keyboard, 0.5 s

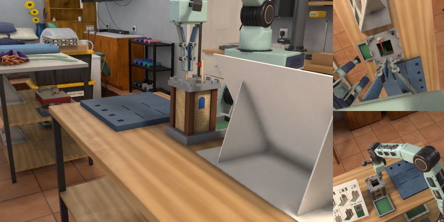R 63 148 981, 1 100 -1, -88 0 -47, 4. Base. Camera 1183, 0 29 96, 100 -1 0

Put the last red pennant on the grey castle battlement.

> d1 r5 z14
